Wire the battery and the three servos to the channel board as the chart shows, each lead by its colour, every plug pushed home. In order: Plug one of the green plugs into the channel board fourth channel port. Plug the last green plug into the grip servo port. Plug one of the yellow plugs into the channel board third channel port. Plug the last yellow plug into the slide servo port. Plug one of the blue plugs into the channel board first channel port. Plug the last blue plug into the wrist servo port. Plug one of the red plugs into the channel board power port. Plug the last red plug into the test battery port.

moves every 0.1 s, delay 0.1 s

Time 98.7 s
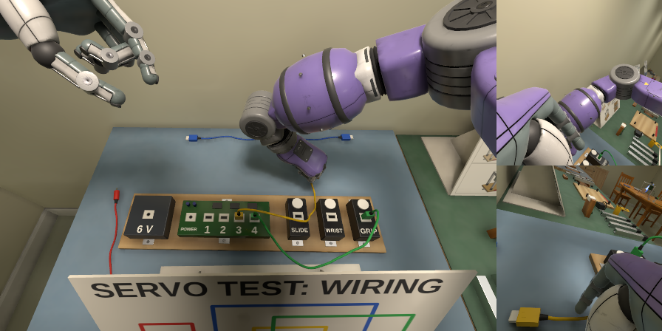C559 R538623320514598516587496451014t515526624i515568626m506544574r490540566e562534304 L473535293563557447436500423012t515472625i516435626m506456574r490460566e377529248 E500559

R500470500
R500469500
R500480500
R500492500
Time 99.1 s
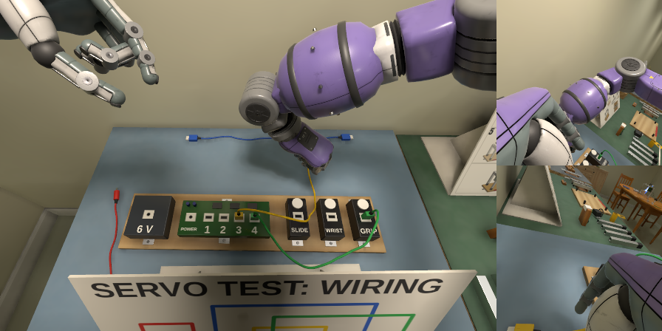C559 R538611321513598516587496451014t515526624i515568626m506544574r490540566e565526304 L473535293563557447436500423012t515472625i516435626m506456574r490460566e377529248 E500559

hold
hold
R500494501504498499500
R501489502508495498500
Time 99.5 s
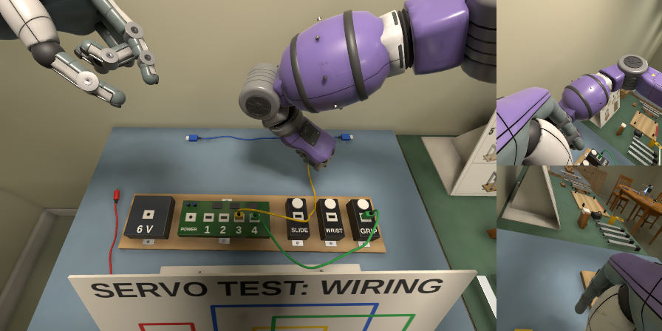C559 R538609320513598516587496451014t515526624i515568626m506544574r490540566e565525304 L473535293563557447436500423012t515472625i516435626m506456574r490460566e377529248 E500559

R502489504511492497500
R502495506513491496500
R503502508515491495500
R504508510516490495500
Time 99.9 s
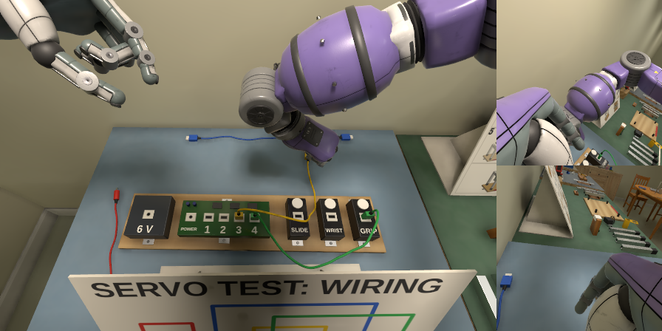C559 R538606323515594532591499459014t515526624i515568626m506544574r490540566e565521304 L473535293563557447436500423012t515472625i516435626m506456574r490460566e377529248 E500559

R505514511516490496500
R505517510515490496500
R504519508514491495500e492518502
R503518506513492496500e496524500
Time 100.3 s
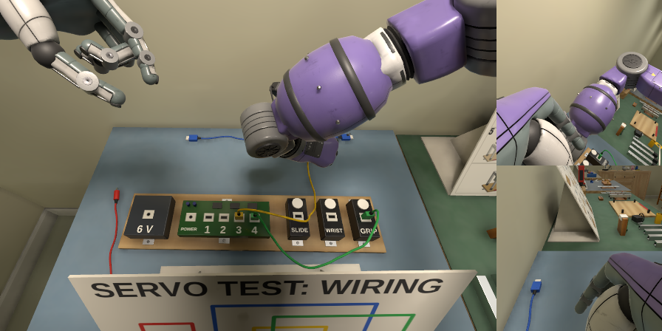C559 R540610328514583554596501473014t515526624i515568626m506544574r490540566e562524305 L473535293563557447436500423012t515472625i516435626m506456574r490460566e377529248 E500559

R502517504510494497500e500524499
R501514502507496498500e500520499
R501509500504498499500
R500503500
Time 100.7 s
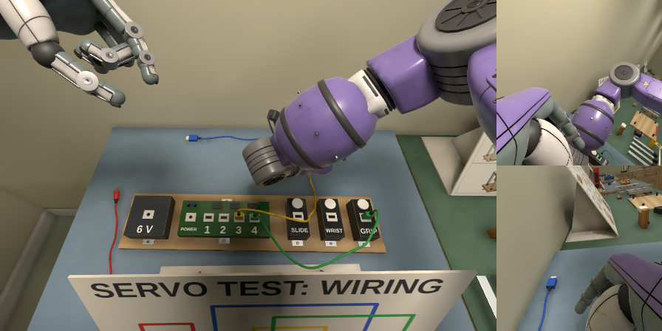C559 R541617330513573567598499482014t515526624i515568626m506544574r490540566e561533304 L473535293563557447436500423012t515472625i516435626m506456574r490460566e377529248 E500559

hold
hold
R500507500
R500513500499499501500e503513497
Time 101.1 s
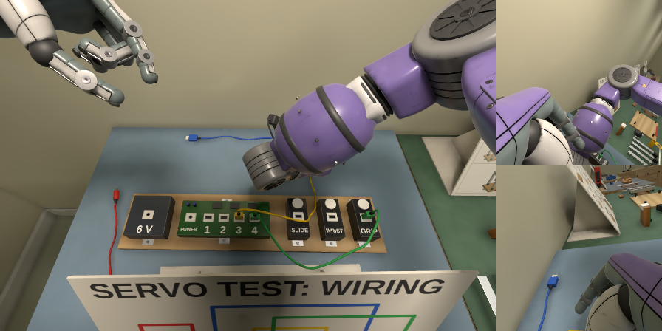C559 R541617330512572568598500482014t515526624i515568626m506544574r490540566e560534304 L473534293563557447436500423012t515472625i516435626m506456574r490460566e377529248 E500559

R500516499e505518496
R501514500500500500500e504517496
R500513500
R500510500
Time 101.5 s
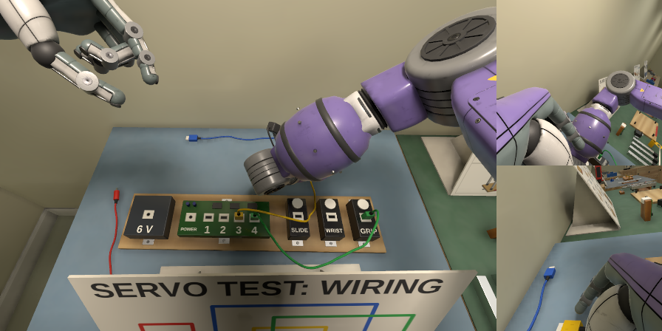C559 R541624330512573568599500483014t515526624i515568626m506544574r490540566e562541303 L473535293563557447436500423012t515472625i516435626m506456574r490460566e377529248 E500559

R500507499
R500504500
hold
R500502500
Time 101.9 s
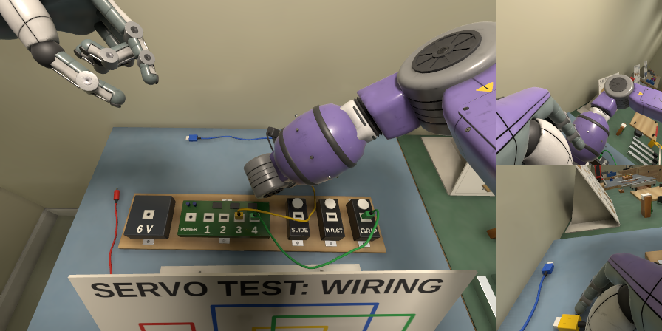C559 R541626331512572568599500483014t516526624i515568626m506544574r490540566e561543303 L473535293563557447436500423012t515472625i516435626m506456574r490460566e377529248 E500559

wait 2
Rt499504500i500494500
hold
Rt499504500i500494500
Rt499504500i500492499
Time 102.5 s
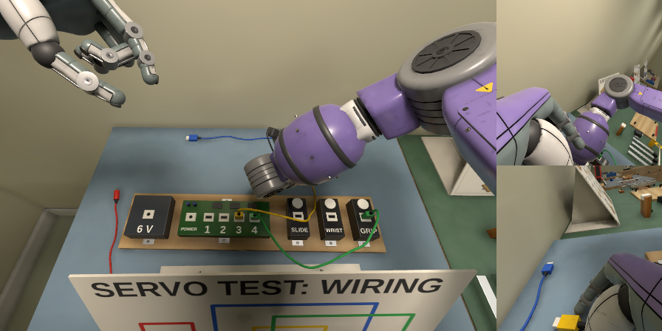C559 R541626331512572568599500483011t516529624i516565626m506544574r490540566e561543303 L473535293563557447436500423012t515472625i516435626m506456574r490460566e377529248 E500559

Rt499504500i500493499
Rt499504500i500493500
Rt499504499i501494499
Rt500510497i502489496m500500497r500501498
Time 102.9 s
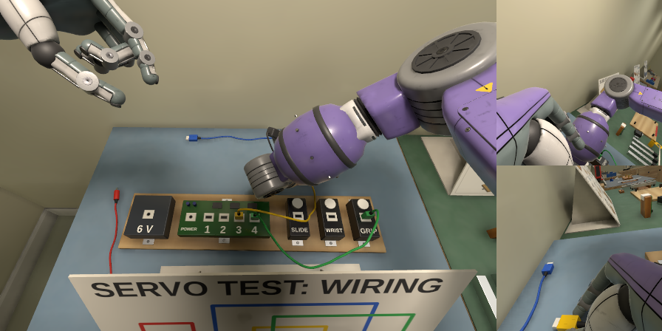C559 R541626331512572568599500483007t516531625i516561626m506544574r490540566e561543303 L473535293563557447436500423012t515472625i516435626m506456574r490460566e377529248 E500559

Rt500515495i502484493r500500497
Rt500515495m500500497r500500497
R500500500m500500497r500500497
R500498500m500500497r500500497
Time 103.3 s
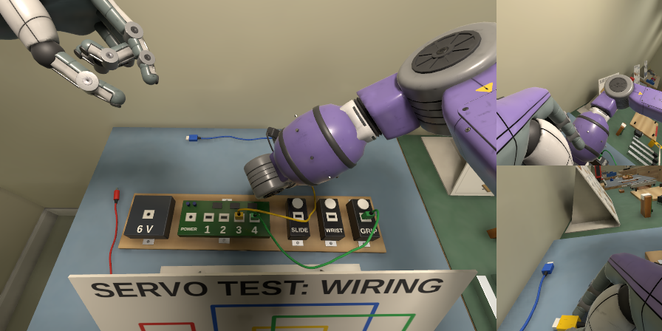C559 R541626331512572568599500483005t516531624i516559625m506544572r490540563e561543303 L473535293563557447436500423012t515472625i516435626m506456574r490460566e377529248 E500559

R500494501
R500489501t500510497i502490497m500500497r500500497
R500487500t500507498i501494498m500500497
R500486500m500500497r500501498
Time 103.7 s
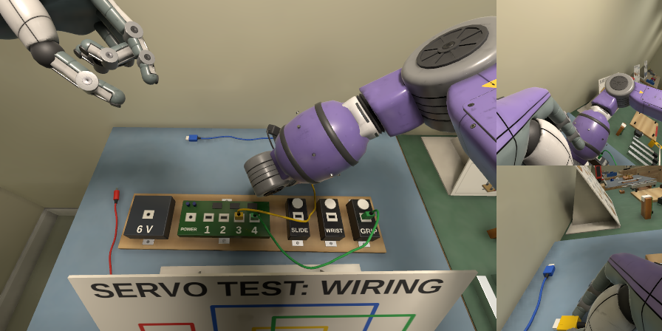C559 R541624331512573568599500483005t516531624i516559625m507544568r490540560e562542303 L473535293563557447436500423012t515472625i516435626m506456574r490460566e377529248 E500559

R500487500m500500498
R500489500i501493498r500502500
R500492500
R500496500
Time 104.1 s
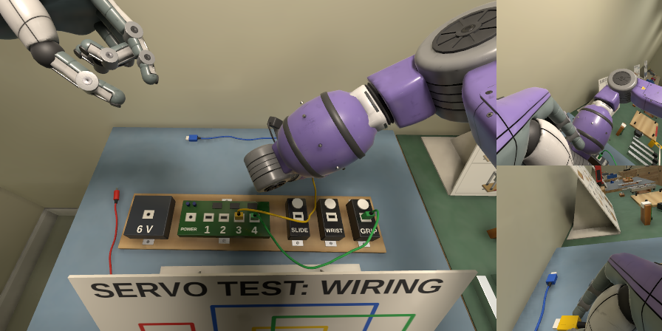C559 R541619330512573568599500483006t515531624i516560625m507544565r490542558e563538303 L473535293563557447436500423012t515472625i516435626m506456574r490460566e377529248 E500559

hold
hold
R500485499498500500500
R499470498495499501500
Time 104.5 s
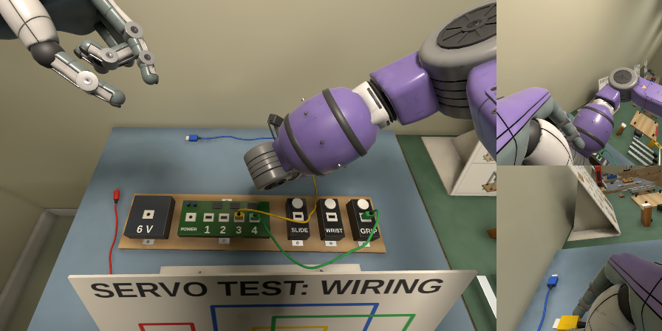C559 R541618331512573568599500483006t515531624i516560626m507544565r490543558e564537303 L473535293563557447436500423012t515472625i516435626m506456574r490460566e377529248 E500559

R498460496490499501500t501508498i501492497
R497459493485499501500t501509498i501490497m500500499r500500499
R497458490482498501500t502511498i502489497
R496460487481498502500t501512497i502488497m500501498r499500498e513466494
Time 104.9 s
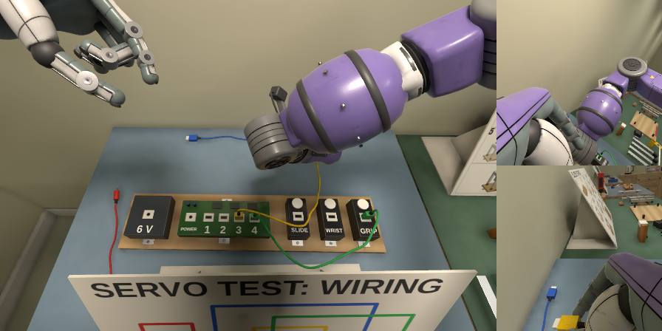C559 R540603328510581558599499484006t516531624i516559625m507544565r490543558e569525303 L473535293563557447436500423012t515472625i516435626m506456574r490460566e377529248 E500559

R494463484480498502500t501514496i502487495e505463494
R493468481480498502500t501515495i502485494e501463493
R492473479481498501500r500501500e498465493
R492477478481499501500e496472494
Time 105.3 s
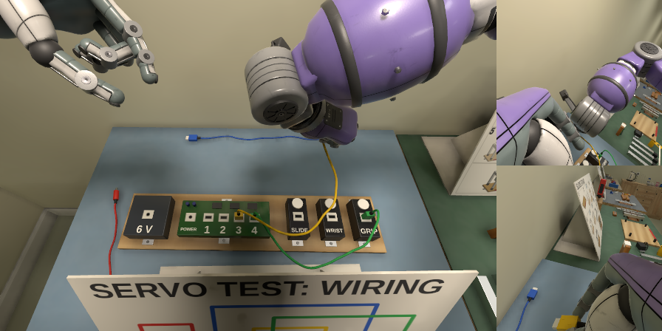C559 R538588321506594533599498488006t516532624i516559625m507545563r489543556e573510300 L473535293563557447436500423012t515472625i516435626m506456574r490460566e377529248 E500559

R492483477480499501500e498483496
R492486477480498502500e496484496
R492492477481498502500e495490499
R491498476481499502500e495498502
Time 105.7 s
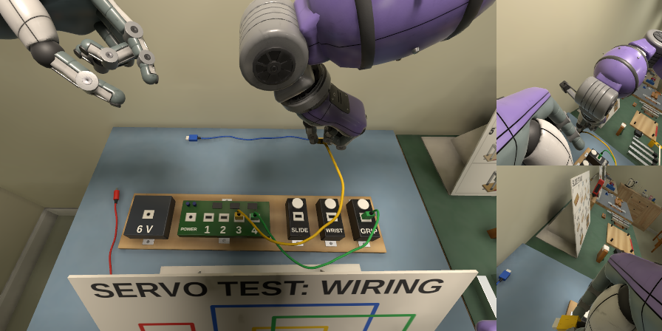C559 R535580310503600506600497491006t516532624i516559625m507545563r489543556e571501298 L473535293563557447436500423012t515472625i516435626m506456574r490460566e377529248 E500559

R492504477481499502500
R492508479481498502500
R493515480480498502500t501510497i502490497
R494521482480498501500t501506498i501493498
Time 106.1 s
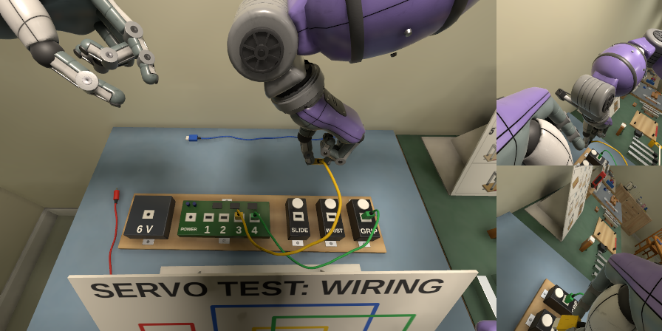C559 R531581299501598479600498494006t516532624i516559625m507545563r489543556e570502299 L473535293563557447436500423012t515472625i516435626m506456574r490460566e377529248 E500559

R495527485481498501500m500499501r500499501
R495532487482498502500i501493498
R496536490484499502500t500508498
R497538493487499502500
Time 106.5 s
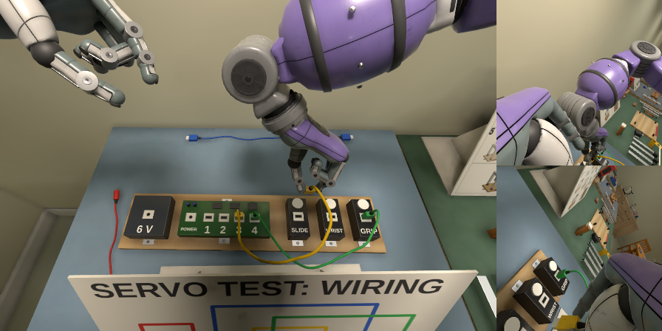C559 R529591291500588453600499498006t516531624i516559626m507545564r490543557e567514303 L473535293563557447436500423012t515472625i516435626m506456574r490460566e377529248 E500559

R499533497t500509498i501492498
R500526499t501510498i502490497e493515502
R500515499500500500500t501511497i502488496m500501499r500500499
Rt501507499i501492498
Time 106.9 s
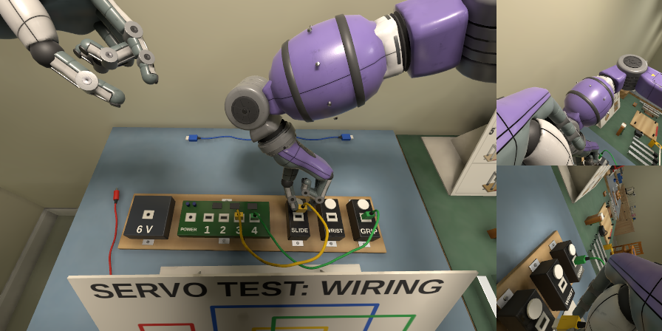C559 R528605289499582443600500499006t516531624i516560626m507544564r489543557e563525304 L473535293563557447436500423012t515472625i516435626m506456574r490460566e377529248 E500559

Rm499500500
Rt501507498i501493498m500499501r500500501
Rm500499502
hold
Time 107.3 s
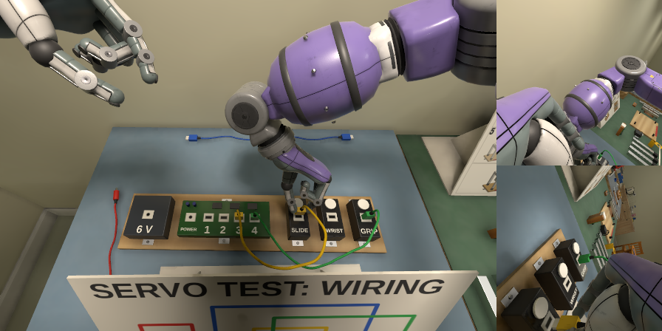C559 R528606289499582442600500499006t516531625i516560626m506545564r490543556e563526304 L473534293563557447436500423012t515472625i516435626m506456574r490460566e377529248 E500559

hold
R501503501497500498500
R501506501494500497500
R501506500494500498500
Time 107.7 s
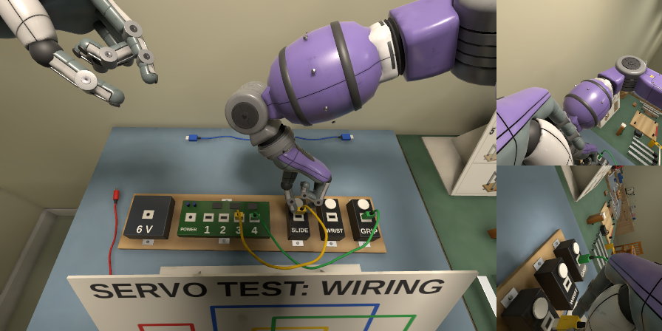C559 R528606289500581441600499499006t516531624i516560626m507544565r489543557e562527304 L473535293563557447436500423012t515472625i516435626m506456574r490460566e377529248 E500559

R501504500
R500504500
R500505500
R500505500
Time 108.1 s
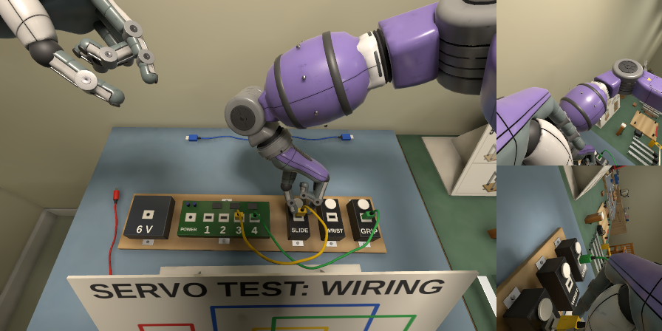C559 R528608289501578437600497499006t516531624i516560626m507544565r489543557e561529305 L473535293563557447436500423012t515472625i516435626m506456574r490460566e377529248 E500559

R500504500502500500500
R500502498509500500500i501492497
R500500497516500500500t502509498i501490497m500500499
R500499497519500500500t502510497i501489496m500501499r500500499
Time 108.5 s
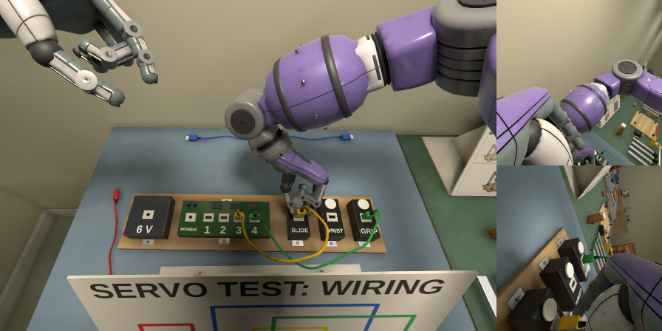C559 R528610289501581441600497499006t515531624i516560626m507544565r489543557e561529305 L473535293563557447436500423012t515472625i516435626m506456574r490460566e377529248 E500559

R500499497519500500500t503512497i502488496m500501498
R499500498512500500500t503513496i502486495
R499501499505500500500t501515496i502485495r500501499
hold
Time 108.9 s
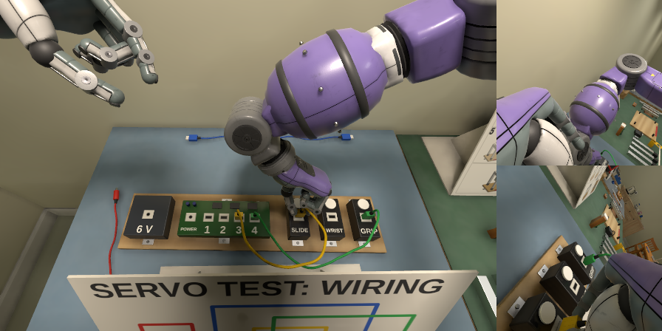C559 R528609288502592461600498498006t515531624i516559625m507545563r489543556e562524305 L473535293563557447436500423012t515472625i516435626m506456574r490460566e377529248 E500559

hold
hold
hold
hold
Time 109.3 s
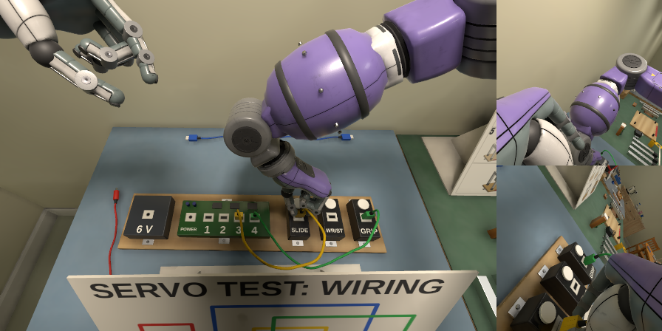C559 R528609288502593462600497498005t514532624i515560626m507545563r489544556e562524305 L473535293563557447436500423012t515472625i516435626m506456574r490460566e377529248 E500559

Rt503524491i505475489m500500501r500499501
Rt505536483i508463480
R500503500500500499500t505538481i508461478
R499505500501501498500t506538481m500500499
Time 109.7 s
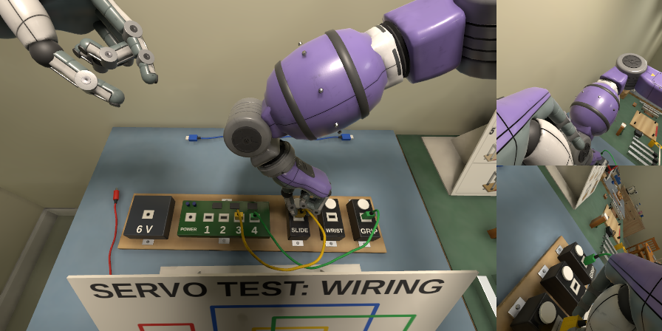C559 R528609288502593462600497498005t514533624i516559626m507545563r490543556e562524305 L473535293563557447436500423012t515472625i516435626m506456574r490460566e377529248 E500559

R499506500501506498500i508461477r500501499
R499507500500510499500
R499507500500503500500t507538481
R500507500500492501500
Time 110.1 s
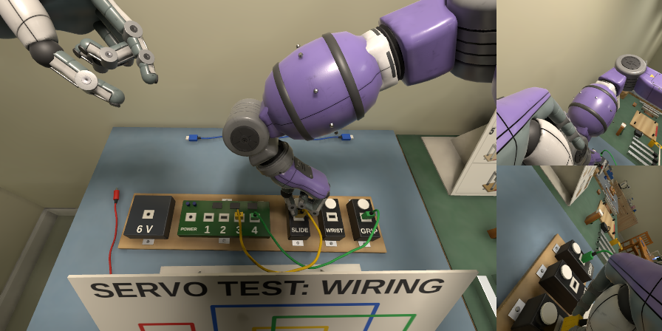C559 R528610288502593462599495491003t513534623i516560626m507545563r489543556e561526305 L473535293563557447436500423012t515472625i516435626m506456574r490460566e377529248 E500559

R500506499500485501500
R500506499500485500500
R500507499500496500500e494501501
R500507499500509500500
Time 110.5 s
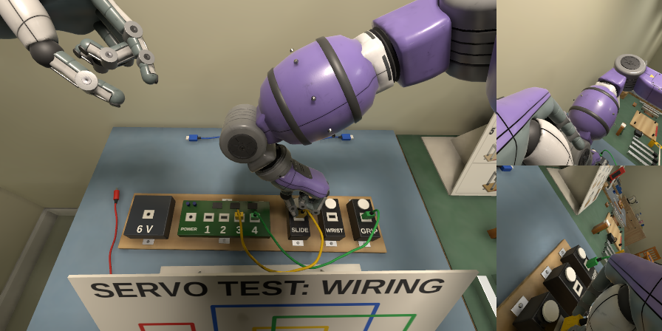C559 R528611289507593463600495506003t514535623i515560626m507545563r489544556e559525305 L473535293563557447436500423012t515472625i516435626m506456574r490460566e377529248 E500559

R500507499500515500500
R499507500500514500500
R499506500500503500500
R500506499501493501500
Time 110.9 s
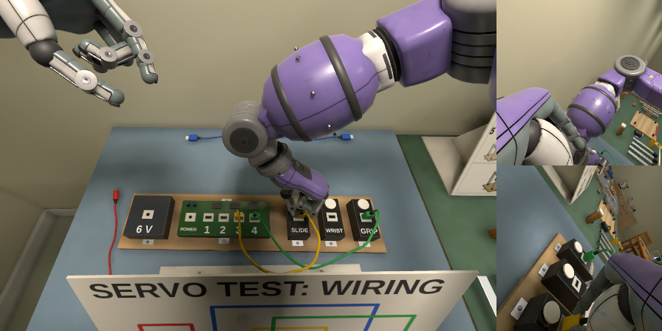C559 R528611288502592462599495491003t513535623i516561626m507545563r489544556e561526305 L473534293563557447436500423012t515472625i516435626m506456574r490460566e377529248 E500559

R500506499501491501500
Re500507499
R501504500
R501501500500500501500
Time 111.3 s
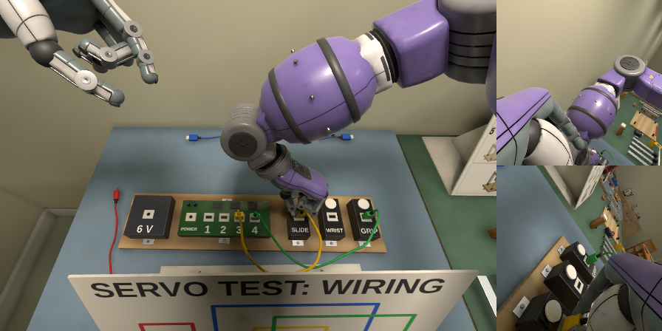C559 R528612289504593463600495499003t513535623i516561626m507545563r489544556e560527305 L473535293563557447436500423012t515472625i516435626m506456574r490460566e377529248 E500559

hold
hold
hold
hold
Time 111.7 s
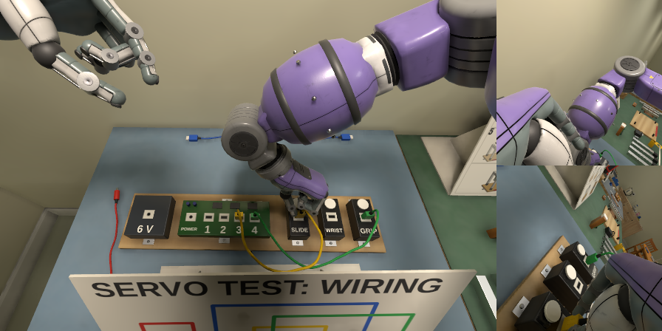C559 R528612289504593462600495498003t513535623i516561626m507545563r489544556e561527305 L473535293563557447436500423012t515472625i516435626m506456574r490460566e377529248 E500559

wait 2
R500503500500500500500
R499505499500500499500
R499506499
R499507499500500499500
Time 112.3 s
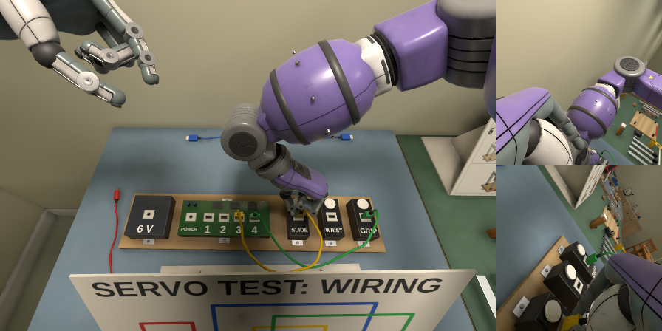C559 R528612289504593462600495498003t513535623i516561626m507545563r489544556e560527305 L473535293563557447436500423012t515472625i516435626m506456574r490460566e377529248 E500559

hold
hold
R500504499500500501500
R500501500
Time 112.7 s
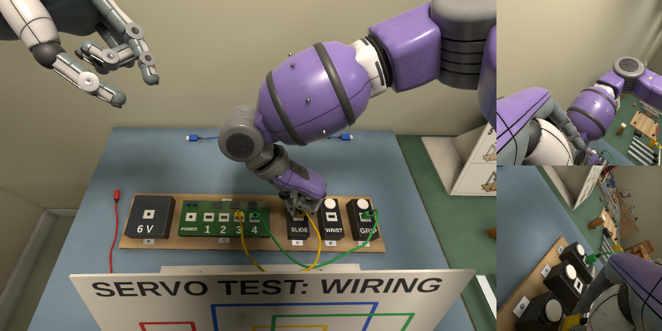C559 R528612289506592462600493498003t513535623i516561626m507545563r489544556e559528305 L473535293563557447436500423012t515472625i516435626m506456574r490460566e377529248 E500559

hold
R500502500500500501500
hold
hold
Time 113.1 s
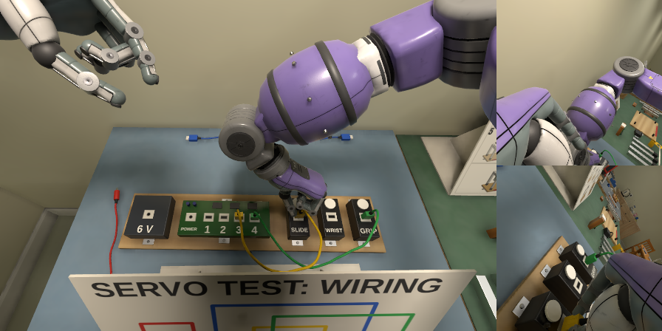C559 R528612289505592462600494498003t513535623i516561626m507545563r489544556e560527305 L473535293563557447436500423012t515472625i516435626m506456574r490460566e377529248 E500559

hold
Rt507535482i508461478
Rt504522491i504474488m500500502r500498504
Rt503502499i501495497m500499507r500497507
Rt502492501i499506499r501497509
Rt501492501i498506500m499500506
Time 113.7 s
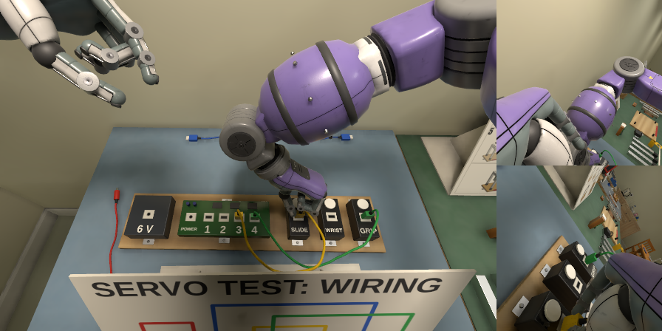C559 R528612289505592462600494498005t514533623i517562625m507544567r490541561e560527305 L473535293563557447436500423012t515472625i516435626m506456574r490460566e377529248 E500559

Rt501492501i498506500r500500504
Rt500497500i499502500m500500502r500500502
Rm500500502r500500502
R500498501t500501500
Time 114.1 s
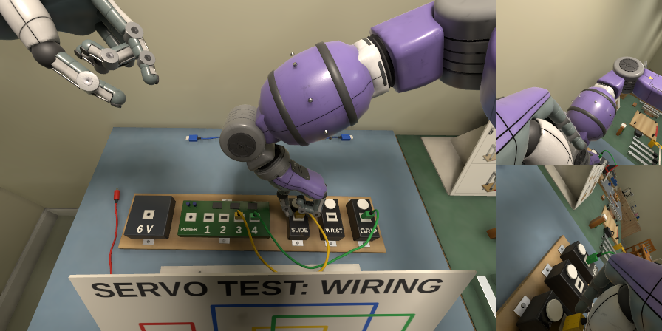C559 R528612289504592462600495498015t515526624i515567625m506544572r490540566e560528305 L473535293563557447436500423012t515472625i516435626m506456574r490460566e377529248 E500559

R500495503m500500502
R500492506
R500489510m500499501r500500499
R500485511
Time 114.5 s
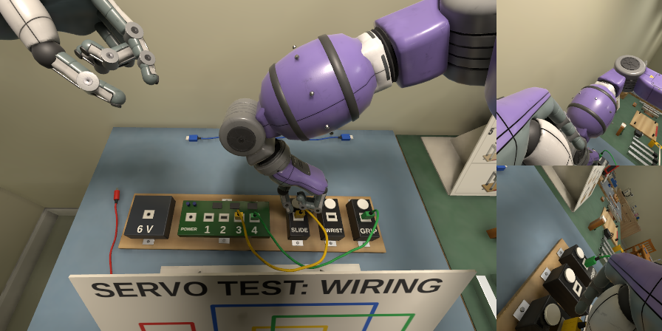C559 R528610290504593462600495498014t515527624i515567625m506544574r490540567e560526305 L473535293563557447436500423012t515472625i516435626m506456574r490460566e377529248 E500559

R500481510
R501483508
R500491504
hold
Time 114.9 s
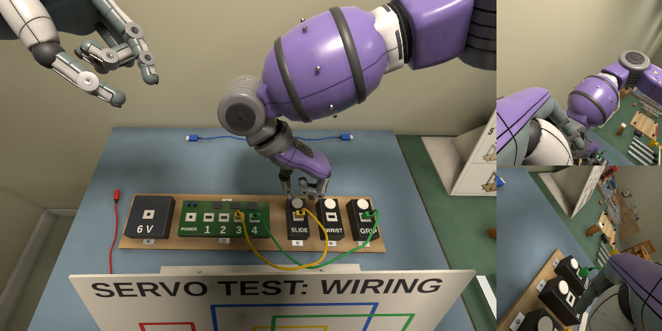C559 R528603294504593462600495498014t515527624i515567625m506543574r490540566e562522305 L473535293563557447436500423012t515472625i516435626m506456574r490460566e377529248 E500559

R500500500
hold
hold
L500493502503500503500
